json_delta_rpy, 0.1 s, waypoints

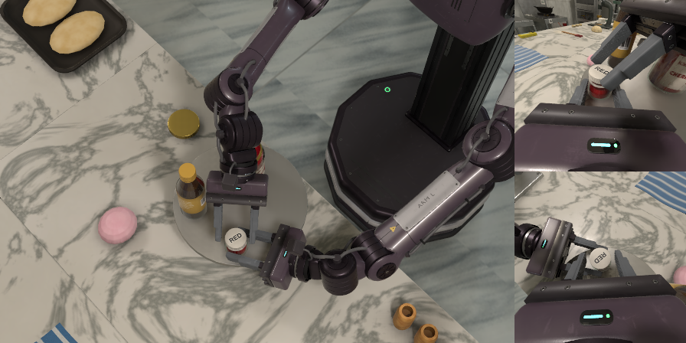R 779 75 143, 50 45 -74, 67 -74 0, 53. L 779 82 105, 41 -88 -26, -91 -42 0, 44. Camera 1130 521 1579, -30 -32 -90, -73 69 -1

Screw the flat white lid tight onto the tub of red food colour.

{"right": {"position": {"x": 0.4, "y": -1.7, "z": 0.1}, "rotation": {"roll": 0.0, "pitch": 0.0, "yaw": -0.2}, "grip": 0.12}, "left": {"position": {"x": 0.8, "y": -1.1, "z": 0.1}, "rotation": {"roll": -0.3, "pitch": 0.1, "yaw": 0.1}, "grip": 0.31}}
